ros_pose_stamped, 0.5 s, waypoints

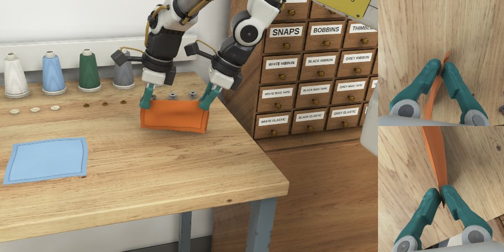R 506 8 87, 38 17 -91, 50 -86 5, 2. L 623 76 88, 26 8 -96, 50 -87 6, 2. Camera 130 801 489, 41 -78 -47, -88 -48 3
right_pose: {position: {x: 0.5060, y: 0.0076, z: 0.0871}, orientation: {x: -0.942, y: -0.260, z: -0.209, w: 0.031}}
right_gripper: {position: 0.0019}
left_pose: {position: {x: 0.6230, y: 0.0765, z: 0.0879}, orientation: {x: -0.956, y: -0.259, z: -0.136, w: 0.006}}
left_gripper: {position: 0.0016}

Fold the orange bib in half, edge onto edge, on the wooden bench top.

right_pose: {position: {x: 0.4764, y: 0.0623, z: 0.0474}, orientation: {x: -0.935, y: -0.274, z: -0.222, w: -0.033}}
right_gripper: {position: 0.0000}
left_pose: {position: {x: 0.5930, y: 0.1307, z: 0.0476}, orientation: {x: -0.950, y: -0.267, z: -0.151, w: -0.057}}
left_gripper: {position: 0.0000}
